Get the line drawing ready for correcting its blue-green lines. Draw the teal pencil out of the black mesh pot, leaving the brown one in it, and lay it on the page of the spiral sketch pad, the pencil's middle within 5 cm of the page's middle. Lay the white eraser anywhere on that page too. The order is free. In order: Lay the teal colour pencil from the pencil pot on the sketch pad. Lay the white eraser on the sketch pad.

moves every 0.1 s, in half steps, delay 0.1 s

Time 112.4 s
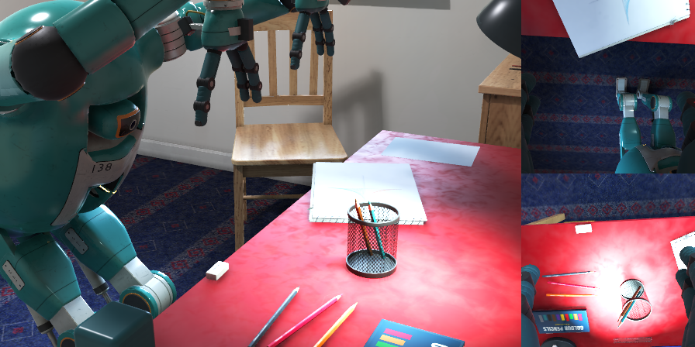C521 R486566496500600500548500588126t500425646i512574647m488574647e432541456 L525564580500600500452500412126t500575645i512426647m488426647e518539647

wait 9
R497500497 L501502496t500499500i500501500m500501500
R481502479e470488483 L499508476498504490500t500491500i500509500m500509500e499488492
R463504457e437474469 L498518452494506479500t500488500i500512500m500512500e499476486
R444506439e411466460 L495524431493510471500t500489500i500511500m500511500e498468477
R435508431e396466463 L498528421491512467500t500492500i500511500m500511500e501474464
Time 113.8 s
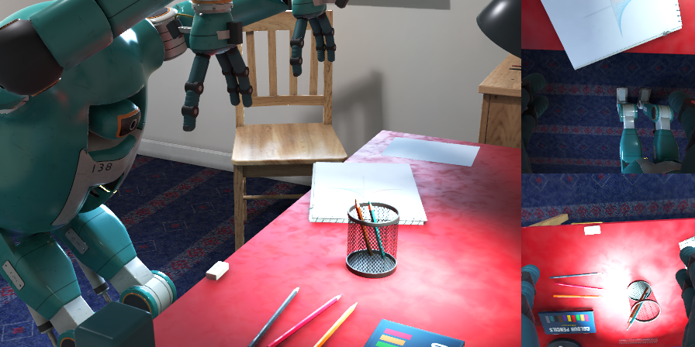C521 R480566490500600500548500588126t500425646i512574647m488574647e425538453 L525567573510599497449503414112t500565646i512436647m488436647e518537645

R432508426e395478468 L501530418490512465500t500493500i500511500m500511500e507490454
R432506426e404496472 L501530420490512465500t500494500i500511500m500511500e512502448
R433510427e408506476 L499528416489512463500t500494500i500511500m500511500
R435514428e410510483 L499532416491512464500t500494499i500511496m500511496
R433510430 L498532418490512465500t500493500i500511492m500511492
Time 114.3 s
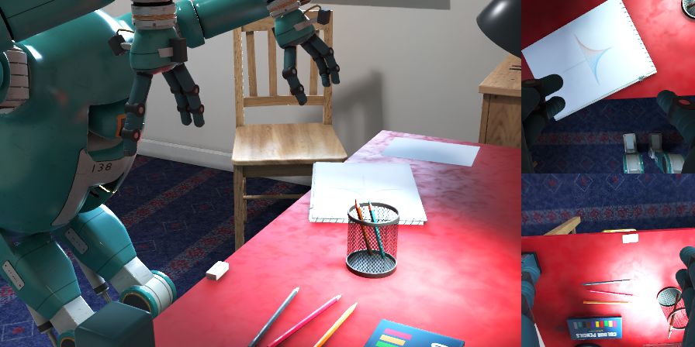C521 R462569471500600500548500588126t500425646i512574647m488574647e398534445 L525574551540590487442514419085t500555646i512452647m488452647e519534632

R437506432 L498530421490512465500t500492499i500513485m500513485
R443506440 L496532419489512463500t500491496i500512487m500512487
R456506453 L496534417490512465500t500491493i500511492m500511492
R475504474 L499534416490512465500t500491490i500510497m500510497
L502532416491512464500t500487487i500506499m500506499e491520426
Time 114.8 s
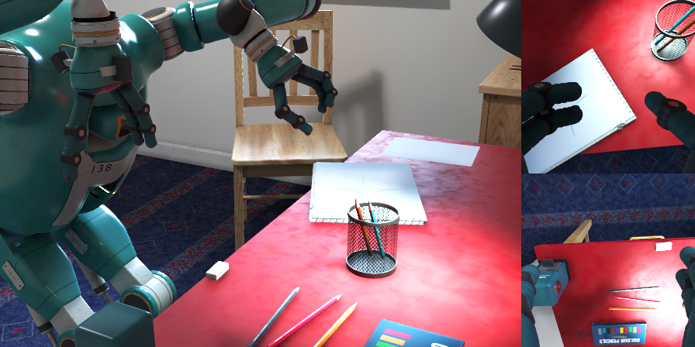C521 R447571455500600500548500588126t500425646i512574647m488574647e378536444 L525583528564572473440526424053t500541641i512472631m488472631e521540613

L502532416491512464500t500489491i500505500m500505500
L499532413489512463500t500492495i500503500m500503500
L499534413488512464500t500495498
L500532415490512465500t500495500
L503532417491512464500t500494500i500501500m500501500e467520426
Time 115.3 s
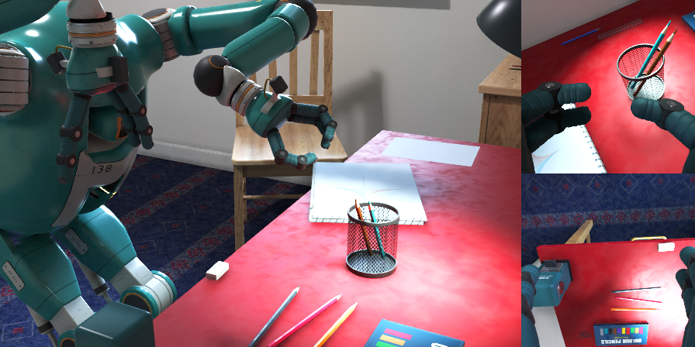C521 R447571455500600500548500588126t500425646i512574647m488574647e377537444 L525591505580544460443538427032t500527629i512478631m488478631e517547592

L505534421491512464500t500494499i500502499m500502499e457500423
L508534427491512464500t500497500i500501500m500501500e453496425
Re500502500 L512538438491512467500t500498499i500503499m500503499e451502431
L518534456491510470500t500501501i500500501m500500501e450496438
L521524471492508475500e449486445
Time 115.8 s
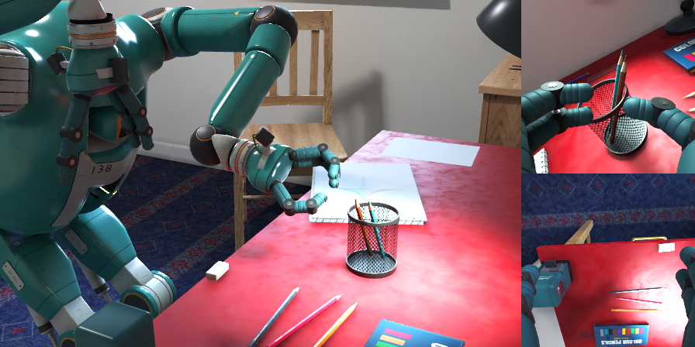C521 R447571455500600500548500588126t500425646i512574647m488574647e377537444 L527599485585514449449550430024t500521629i512480630m488480630e505550573

L514520486497506487500e469492469
Li500499500m500499500
L503502503500500500500
hold
hold
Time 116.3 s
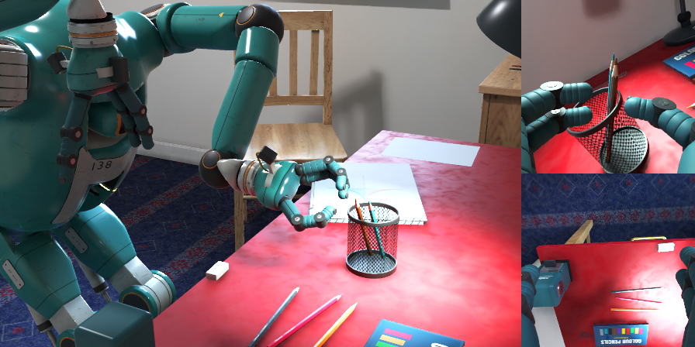C521 R447571455500600500548500588126t500425646i512574647m488574647e376535444 L529602482584505446451552430026t500522630i512479631m488479631e498548565

L500498500
hold
L509500492
L523502478
L535504470e490510490
L540502471
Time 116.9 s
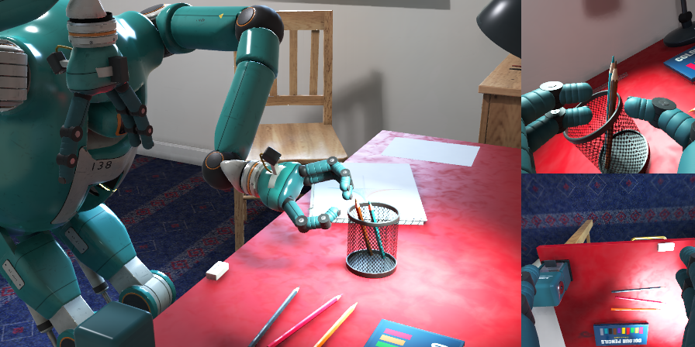C521 R447571455500600500548500588126t500425646i512574647m488574647e376535444 L531602480584505446452552430026t500522630i512479631m488479631e498549565

L538502472
L536504478
L526504485
L512500492
hold
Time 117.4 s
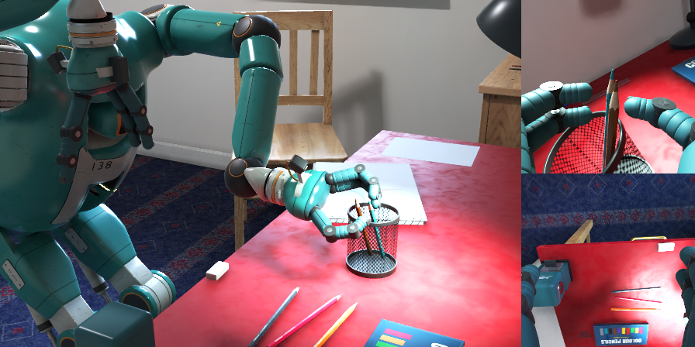C521 R447571455500600500548500588126t500425646i512574647m488574647e376535444 L541603473584505446452552430026t500522630i512479631m488479631e497553563

hold
hold
Lt500494500i500505500m500505500
hold
Li500505500m500505500
Lt500497500i500505500m500505500
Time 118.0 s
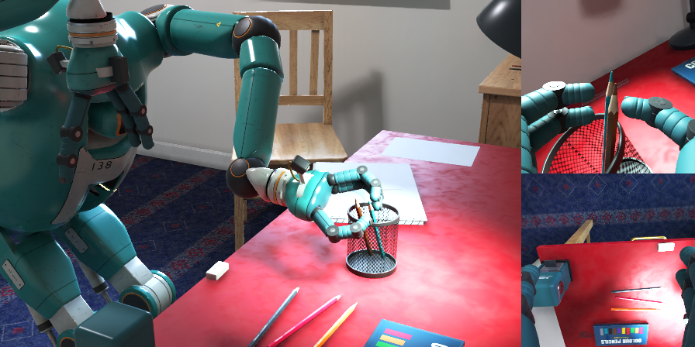C521 R447571455500600500548500588126t500425646i512574647m488574647e376535444 L541603473584505446451552430019t500518630i512482631m488482631e497553563

Lt500498500i500505500m500505500
Lt500497500i500505500m500505500
Lt500496500i500505500m500505500
Lt500496500i500505500m500505500
Lt500496500i500505500m500505500
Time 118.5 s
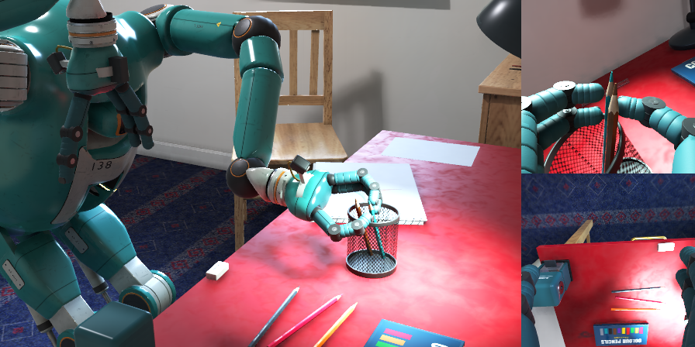C521 R447571455500600500548500588126t500425646i512574647m488574647e376535444 L541603473584505446451552430008t500514630i512489631m488489631e497553563

Lt500500499i500505499m500501499
Lt500499498i500501499m500502499
Lt500497497i500502498m500503498
Li500501498
Lt500496498
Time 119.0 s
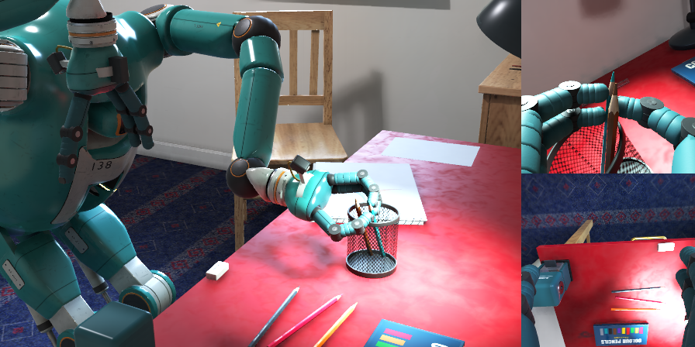C521 R447571455500600500548500588126t500425646i512574647m488574647e376535444 L541603473584505446452552430004t500513630i512492631m488491631e497553563

Li500502499
L497490495
L489472485
L485452477
L488440474
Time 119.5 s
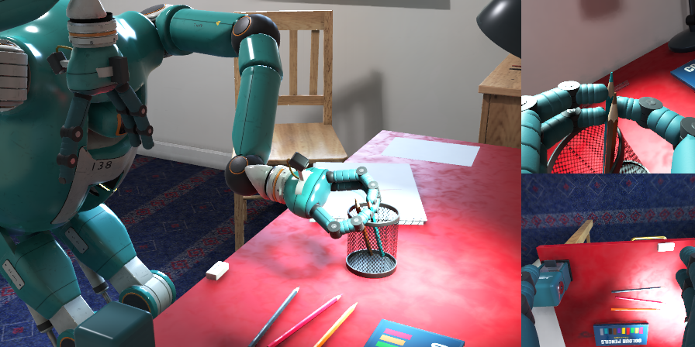C521 R447571455500600500548500588126t500425646i512574647m488574647e376535444 L540600472584505446451552430003t500512629i512492630m488492631e496552563

L488426474
L486410473e483444499
L493416489505500507500e491434508
L503448521512500517500
L512486551514498527500
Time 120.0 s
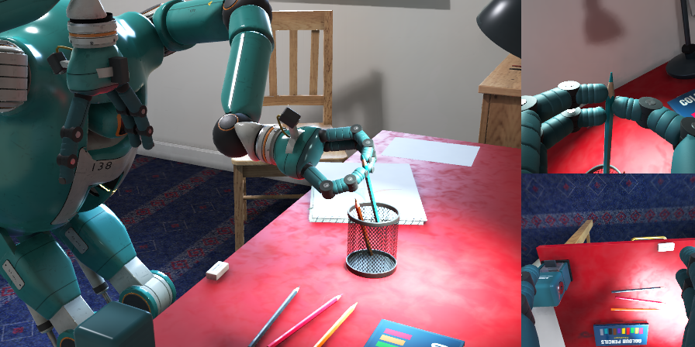C521 R447571455500600500548500588126t500425646i512574647m488574647e376535444 L537580466584507446451552431003t500512629i512492630m488492631e493539563

L517516568517498532500
L519530575519498534500
L520534576519498534500
L525534577519498534500
L525534577520498535500
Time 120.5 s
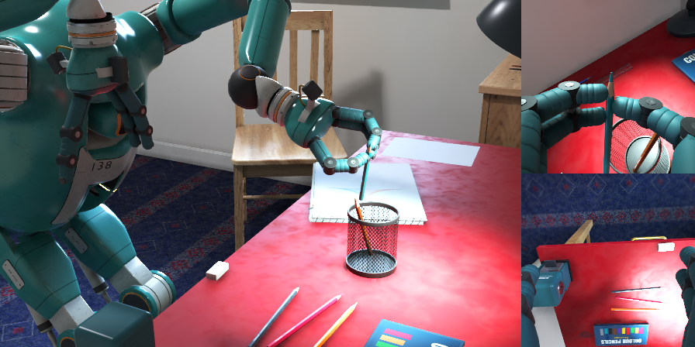C521 R447571455500600500548500588126t500425646i512574647m488574647e376535444 L541584483578538451438547438003t500512629i512492630m488492631e503527578

L520532576520498535500e523478560
L519530575519498534500e520480555
L519532575519498534500
L522536577520498535500
L523540579520498535500
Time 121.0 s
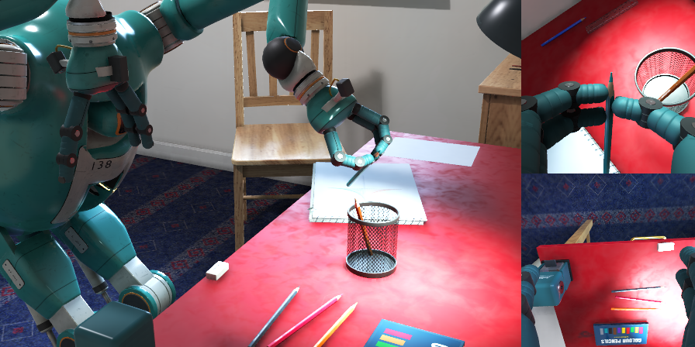C521 R447571455500600500548500588126t500425646i512574647m488574647e376535444 L547593504562568461425536444003t500512629i512492630m488492631e510522595

L522536577520496535500
L520536576520496535500
L520536573520498532500
L521538575520498532500t500498500i500503499m500504498
L522538577519498534500
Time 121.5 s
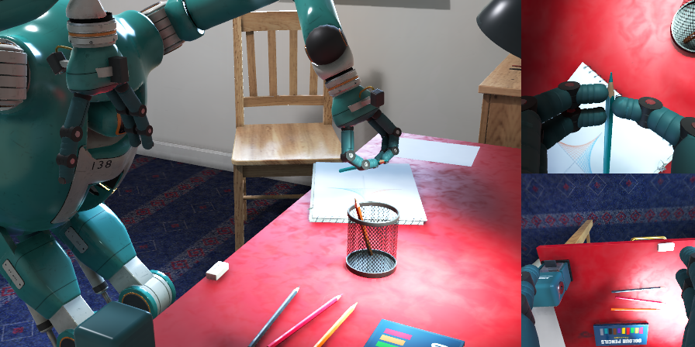C521 R447571455500600500548500588126t500425646i512574647m488574647e376535444 L552604525538590477418522448003t500512629i512492630m488492631e516527608

L523536576519498534500
L526536578520498535500
L524538569519498531500
L518546554514498524500t500496498
L512548536510500516500i500503499
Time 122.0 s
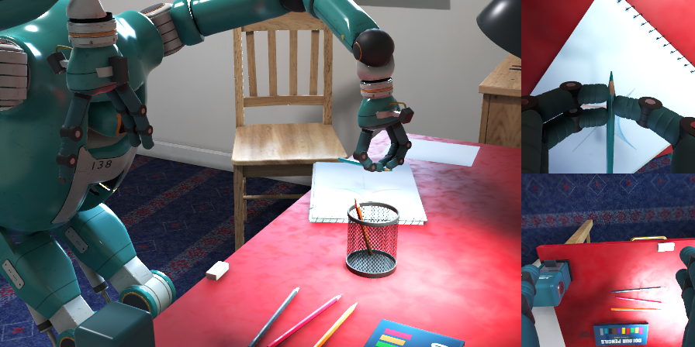C521 R447571455500600500548500588126t500425646i512574647m488574647e376535444 L558614546509599495414505448002t500512630i512493630m488494630e520536614

L507548524507500511500
L501548514e505522488
L501544506502500501500
L500532500
L500514500
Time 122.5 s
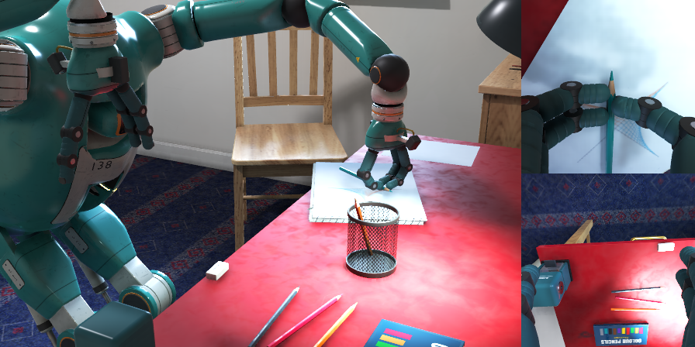C521 R447571455500600500548500588126t500425646i512574647m488574647e376535444 L559627552500600500414500448001t500511630i512493631m488493630e522544612

hold
hold
Lm500501500
Lt500499500i500501500
L500498500t500501500i500499500m500499500
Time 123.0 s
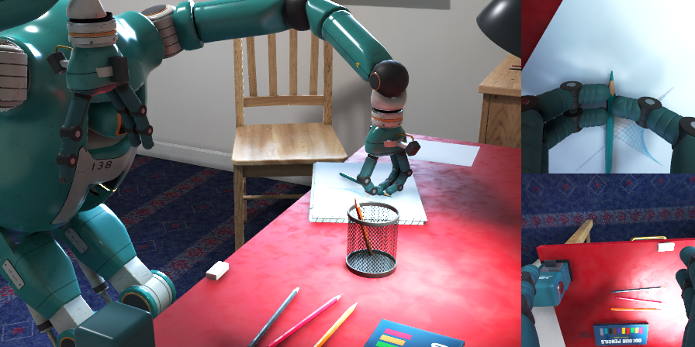C521 R447571455500600500548500588126t500425646i512574647m488574647e376535444 L559629552500600500414500448001t500511630i512493631m488493630e522545611

L498492499t500503500i500498500m500498500
L498470496t500504500i500496500m500496500
L495448491500502503500t500506500i500492500m500492500
L473440473497510510500t500513500i500485500m500485500
L450448451496520517500t500512501i500485500m500485500
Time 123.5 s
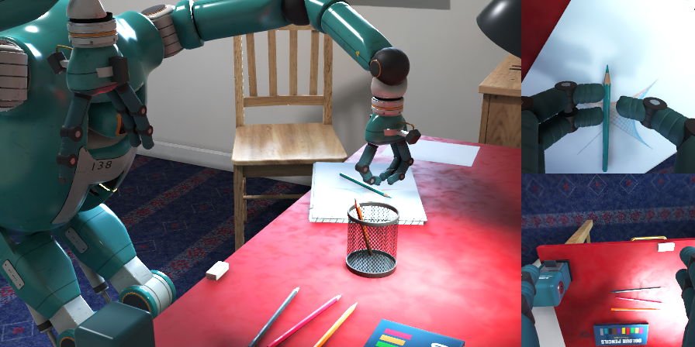C521 R447571455500600500548500588126t500425646i512574647m488574647e376535444 L558621550498600500414499450012t500517630i512488631m488488630e521542612

L433466437494526523500
L428482433492528525500
L425490431492528525500t500501500
L423492426494528523500t500500499m500499500e487516440
L423496424493528521500e482516434
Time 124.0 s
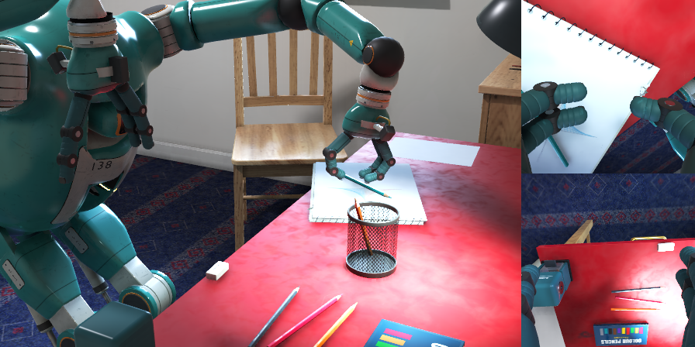C521 R447571455500600500548500588126t500425646i512574647m488574647e376535444 L539614533477597497407477472036t500527631i512475631m488475631e519543602

L421498422493530515500t500500499e478514433
L420498424494530511500
L419494425493528505500
L418500427496528499500
L417496424495528491500
